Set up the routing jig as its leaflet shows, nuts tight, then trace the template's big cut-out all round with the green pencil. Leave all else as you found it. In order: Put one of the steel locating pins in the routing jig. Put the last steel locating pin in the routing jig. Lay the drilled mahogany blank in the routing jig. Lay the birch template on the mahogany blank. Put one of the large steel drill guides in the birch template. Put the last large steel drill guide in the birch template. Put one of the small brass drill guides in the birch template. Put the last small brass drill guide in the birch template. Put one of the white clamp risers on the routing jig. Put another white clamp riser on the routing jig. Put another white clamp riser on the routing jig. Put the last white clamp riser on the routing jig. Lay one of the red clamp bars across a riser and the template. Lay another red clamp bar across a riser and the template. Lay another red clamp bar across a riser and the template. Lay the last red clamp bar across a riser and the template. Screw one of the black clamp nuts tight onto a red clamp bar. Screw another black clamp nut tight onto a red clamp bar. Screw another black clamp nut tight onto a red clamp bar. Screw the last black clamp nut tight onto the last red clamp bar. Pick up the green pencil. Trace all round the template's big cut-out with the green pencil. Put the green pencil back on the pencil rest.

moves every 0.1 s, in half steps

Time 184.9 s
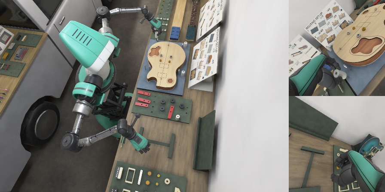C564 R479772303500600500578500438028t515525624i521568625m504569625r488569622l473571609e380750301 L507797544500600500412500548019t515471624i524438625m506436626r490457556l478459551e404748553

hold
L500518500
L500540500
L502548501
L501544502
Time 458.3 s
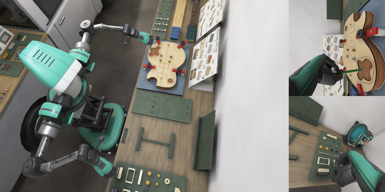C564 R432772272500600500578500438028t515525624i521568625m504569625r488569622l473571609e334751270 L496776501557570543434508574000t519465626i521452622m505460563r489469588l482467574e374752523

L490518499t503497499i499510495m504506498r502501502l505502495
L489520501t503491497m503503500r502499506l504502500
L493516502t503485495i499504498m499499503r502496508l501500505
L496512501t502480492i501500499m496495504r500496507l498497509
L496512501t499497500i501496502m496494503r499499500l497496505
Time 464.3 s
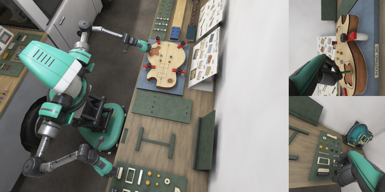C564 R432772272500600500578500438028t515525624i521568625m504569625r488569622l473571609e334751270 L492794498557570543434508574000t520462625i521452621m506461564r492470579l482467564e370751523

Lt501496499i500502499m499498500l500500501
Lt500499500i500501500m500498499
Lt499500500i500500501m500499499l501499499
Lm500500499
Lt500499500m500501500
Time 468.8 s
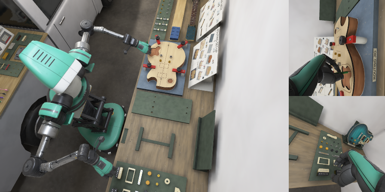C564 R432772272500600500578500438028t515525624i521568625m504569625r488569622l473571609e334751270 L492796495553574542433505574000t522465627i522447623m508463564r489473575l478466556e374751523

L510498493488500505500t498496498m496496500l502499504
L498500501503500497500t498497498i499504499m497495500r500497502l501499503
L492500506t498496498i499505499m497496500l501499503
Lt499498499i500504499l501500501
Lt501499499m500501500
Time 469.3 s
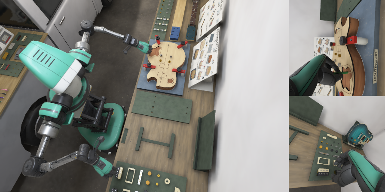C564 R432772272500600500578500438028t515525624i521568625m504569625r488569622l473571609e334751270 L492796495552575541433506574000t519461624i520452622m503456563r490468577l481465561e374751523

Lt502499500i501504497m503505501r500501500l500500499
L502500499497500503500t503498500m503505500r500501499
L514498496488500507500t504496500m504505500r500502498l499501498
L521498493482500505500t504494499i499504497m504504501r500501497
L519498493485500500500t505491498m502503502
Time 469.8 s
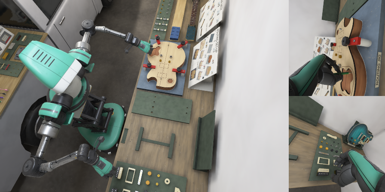C564 R432772272500600500578500438028t515525624i521568625m504569625r488569622l473571609e334751270 L495797494550579535433510573000t520465626i522453621m508462562r490469576l480466560e377751523

L512498495491498493500t504488497i498504498m499501503
L509500498495498488500t503486496m496498504r500499498l501498501
L506500500498500487500
L504500499499500487500
L502500499499500487500t499501499i501500500m499499499r500500502l501500500
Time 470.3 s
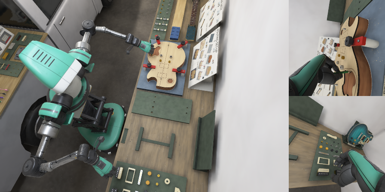C564 R432772272500600500578500438028t515525624i521568625m504569625r488569622l473571609e334751270 L498796493557576532433519572000t520461625i519452621m505460564r490468576l480465561e377751523

L504500501501500488500t499501499m499498499r500501502l502501500
L505500504503498490500t499500498r501501503l502502499
L507500506502498492500t500497498i501502500r501501501l502502499
L508502509502500494500t501495498m501501501r501501499
L511502512500500500500t501492499m501503503r500500496l500500499
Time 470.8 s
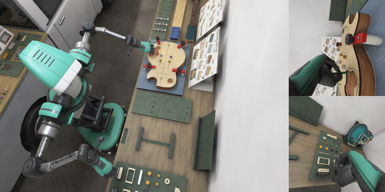C564 R432772272500600500578500438028t515525624i521568625m504569625r488569622l473571609e334751270 L499796494562571534435523572000t519464624i521452622m505458562r491469579l481467561e376752523

L516502511498500506500
L517500507498500508500t501499501i499500499m500500501r499499499l499498500
L518500503497500510500t502499501i498501499m499499501l499497501
L518500503497500510500i498502498r499499499l499496501
L517500499499502510500t503497499i499501499l500498501
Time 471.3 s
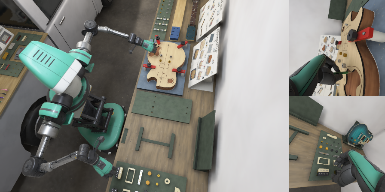C564 R432772272500600500578500438028t515525624i521568625m504569625r488569622l473571609e334751270 L504797496557575532433520572000t520463626i520452621m505460564r490468577l480464561e382752522

L516500496501502511500i501501500r500500499l501500500
L516500494502500509500t502495497m500500501r501502500l502503499
L517500492t501493497r501503501l503505498
L514500494t501492497m501501502r502503501l502505498
L512500495500500494500t501490496l502504497
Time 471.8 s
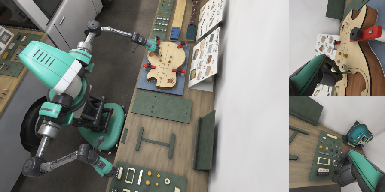C564 R432772272500600500578500438028t515525624i521568625m504569625r488569622l473571609e334751270 L508797495553579532433516572000t520463625i521452622m505459563r491470578l482468561e388752521

L509500496499500489500t501489497r501500499l500501497
L506500500499500489500t501488497m500501503r499498497l499497498
L506500502499500489500
L506500502501498488500t501499500m499500501r499499499l500497502
L504500501504498487500t503499500m498500501r499500499l500496503
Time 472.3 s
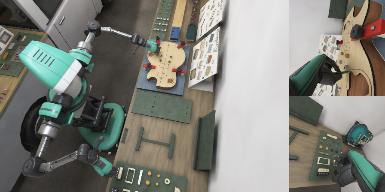C564 R432772272500600500578500438028t515525624i521568625m504569625r488569622l473571609e334751270 L510797495560573533434522572000t518462625i521451622m506460563r490468577l480466559e387752522

L503502503508500488500t505499500m497500502l501496504
L503502505509500490500t506496499i499503498r499500497l501496504
L503502505509500490500t502498499i500501499m499501501r500500499l501500500
L503502505509500492500t498498499m502501501r501501500l500503498
L502500507510500495500m503501500r502502501l500504496
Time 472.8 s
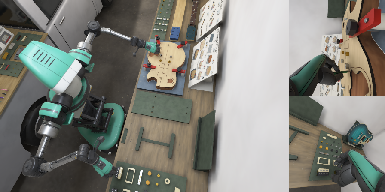C564 R432772272500600500578500438028t515525624i521568625m504569625r488569622l473571609e334751270 L511797496567564538436523574000t522462625i521452621m504460564r490468576l481464562e386753522

L502500509511500497500t497499500m504500500r502502502l500504496
L501500498496500501500m503499500r502501502l500503495
Li500501500m501498501r501500501l501502496
Lt499496499m498498502r500498500l501500498
Lt500493498m496499503r498497498l501497502
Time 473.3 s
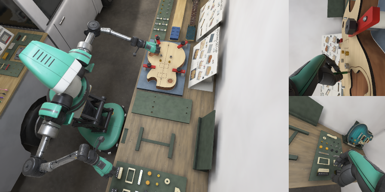C564 R432772272500600500578500438028t515525624i521568625m504569625r488569622l473571609e334751270 L511797496567564538436523574000t520464626i521452621m508459563r492470578l480468557e386753522

Lt500491497r497497498l501495504
Lt501489496m497501504r497498497
L500500506504500499500t502488496m497503505r497500496l501496504
L500500515513498498500t503487495m498503503r498503494l500498503
L501502519516498496500t504487496i499503499m500504503r501505493l500501501
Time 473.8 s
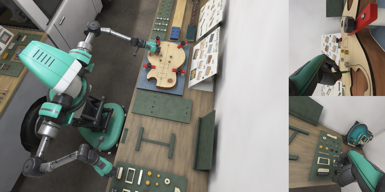C564 R432772272500600500578500438028t515525624i521568625m504569625r488569622l473571609e334751270 L511797498567561541436520574000t519458623i521450622m503461566r488467576l481462563e386753522

L499500516511500497500t503498500i499503499m503502499r504506497l499504498
L499500516506500500500t502502501m504500498r504506498l500505497
L499500518t502505502i500503499m504498498r504505500l499505496
L496500520498500499500t503504501i500502499m503496498r504501502l500503495
L497500518496500499500t502502501m501496501r502497503l501500495
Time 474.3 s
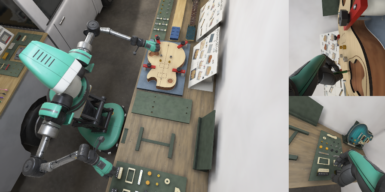C564 R432772272500600500578500438028t515525624i521568625m504569625r488569622l473571609e334751270 L511797502568559544436517575000t521464626i521451622m508459561r493473576l479469560e385753522

L499500518494500500500t500498499m498497503r499493503l503497496
L502500521492500500500t499496499m496499506r496494502l502495500
L504500522491500502500t498493498m497501507r496494502l501494502
L507500521491502502500t498493498m497502506r497495499l501495504
L507502519493502502500t498491497i500502499m497503504r497499497l501497506
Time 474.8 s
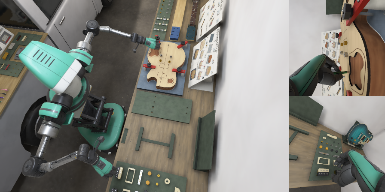C564 R432772272500600500578500438028t515525624i521568625m504569625r488569622l473571609e334751270 L511798507567562540436521574000t519463625i521451622m505457564r490465580l480463559e384751522

L508500517493500504500t500491496i500504497m497504502r498503493l501500505
L511500513493500504500i500507496m499505500r499506494l500503502
L513500512494500505500t503497499i500504498m502504497r502506497l500505499
L513500512498500501500t503500500i500502499m504502496r504507498l500505497
L497500497501500498500t502500501i499501500m504499497r504506498l499504496
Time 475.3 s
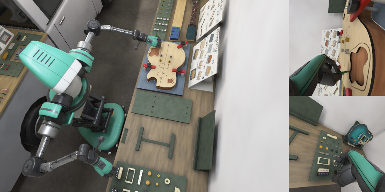C564 R432772272500600500578500438028t515525624i521568625m504569625r488569622l473571609e334751270 L514798511566566536436524573000t518461624i521452621m505463563r490471576l480467563e387750521

Lt502500500m504496498r504503500l500502494
L495498496t502499500m502494501r503498503l500500494
Lt503497500m500494503r500494504l502497498
Lm497496505r498493502l502495502
L503500503t502497500m497499507r496494502l502495503
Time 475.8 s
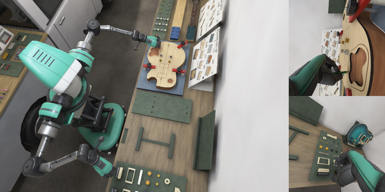C564 R432772272500600500578500438028t515525624i521568625m504569625r488569622l473571609e334751270 L513798510566566536436524573000t519464626i520451622m507456563r493469578l481466558e386750522

L510498509502500499500t502496499m497501506r496494501l501496504
L515498513503500497500t502495497m497503503r497497499l500498504
L511500512505498497500m497506499r498502498l499501503
L504502507509498496500t500496498i501503499m499507498r500507498l499504501
L499502504511500497500i501504498m501507497r502507498l500506498
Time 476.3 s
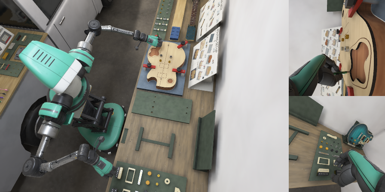C564 R432772272500600500578500438028t515525624i521568625m504569625r488569622l473571609e334751270 L516798513567562540436522574000t520462624i520452622m503460566r488467578l480464564e388751521

L496502505513500498500t500495499i500503499m504504495r504506498l500505497
L498500506515500500500i499501500m504500495r504505497l500503495
L500500506514500502500t500498500i499500500m504496497r504502498l500500494
L498500506512498501500t500499501m502494502r502498499l502497496
L501498498496500499500t501499500m499493503r499494502l502495500
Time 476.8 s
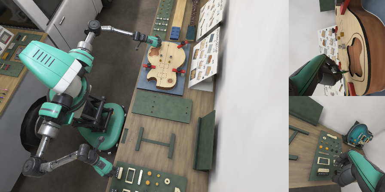C564 R432772272500600500578500438028t515525624i521568625m504569625r488569622l473571609e334751270 L515798514567557547436513576000t519463625i521452622m508460560r494473575l480468557e387751521

L501498496m497495504r497494502l501494502
Lt501498499m497497505r496494502l501495503
Lm497501507r497494502l500497505
Lm497502505r497497501l500500506
Lm497503503r498502499l499503503
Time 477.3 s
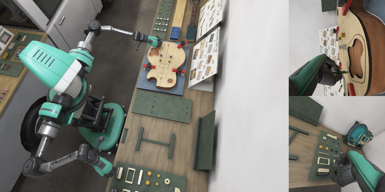C564 R432772272500600500578500438028t515525624i521568625m504569625r488569622l473571609e334751270 L515798514568559545436516575000t519463625i521451622m504457565r489464580l481462563e387751521

L499500502502500501500t501497499i500503498m498505500r500507498l500506499
L498500506510498503500t502495499i500505498m501507498r502507498l500506498
L498498506512498503500t502493498i500506497m504507497r504507498l500505496
Lt502491498r504506495l500502493
Lt502489497m504502499r504503492l502499493
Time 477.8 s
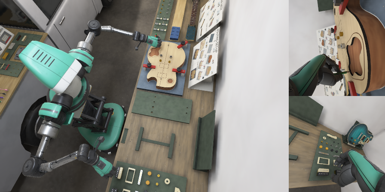C564 R432772272500600500578500438028t515525624i521568625m504569625r488569622l473571609e334751270 L515798515566557549435511576000t520464625i521453621m507463561r491472579l478470561e388751521

Lt502486496i499501499m502498502r503499493l504497496
Lt501492498i499500500m499495505r501496498l503495500
Lt501490497i499500500m496495504r498494501l502494502
L499500504504500501500t501490497m496496505r496494502l501494502
L496502505507500504500t501489496i500501500m497498507r496494502l501495503
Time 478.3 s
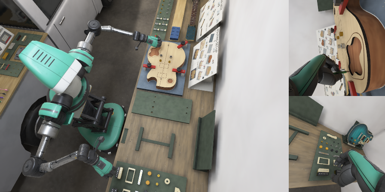C564 R432772272500600500578500438028t515525624i521568625m504569625r488569622l473571609e334751270 L515798515566557549435510576000t520462625i520451622m506458562r492468577l480464560e387751521

L494502507508498509500t501496499m497500508r497497501l500498503
L494502507507498510500t501499499m498502505r498501499l500502502
L503498497497502497500t501502501i500505498m499504503r500506496l501506498
L506498495494502492500t502504501i500508496m502506500r502507497l500506498
Li500509495m504506498r504507497l500506498
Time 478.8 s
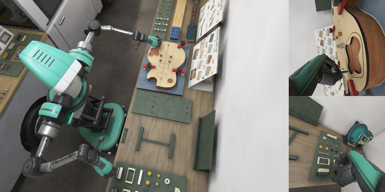C564 R432772272500600500578500438028t515525624i521568625m504569625r488569622l473571609e334751270 L514798515565557550435507576000t520463625i521452622m504460563r489468580l479466563e387751521

Lt503501500i499508495m504505499r504506495l500504496
Lt502496499m504503500r505503492l502501494
Lt501491498i499503498m501500503r503500493l504497494
L497502503503498505500t500487496i500499500m498496505r500497498l503496499
L493504509508498515500t499483495i500497502m496495505r497494502l502494502
